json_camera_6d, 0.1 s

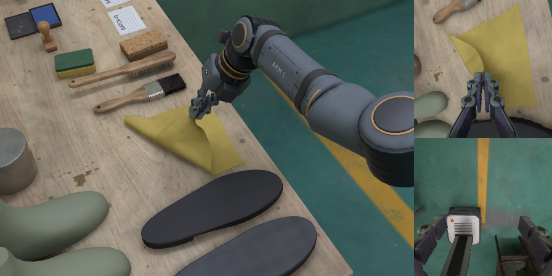R 667 -445 1281, 6 68 73, 91 -34 24, 106. L -18 -56 995, -44 48 76, 90 18 40, 2. Camera 1694, -6 -68 -74
{"right": {"position": [0.667, -0.445, 1.281], "rotation": [-0.414, -0.652, 0.635, 0.908, -0.342, 0.242], "gripper": 0.106}, "left": {"position": [-0.018, -0.056, 0.995], "rotation": [-0.059, -0.858, 0.511, 0.897, 0.178, 0.404], "gripper": 0.002}}

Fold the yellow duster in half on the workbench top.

{"right": {"position": [0.667, -0.445, 1.281], "rotation": [-0.415, -0.653, 0.634, 0.908, -0.341, 0.243], "gripper": 0.106}, "left": {"position": [0.009, -0.066, 1.005], "rotation": [0.086, -0.811, 0.579, 0.875, 0.339, 0.345], "gripper": 0.000}}
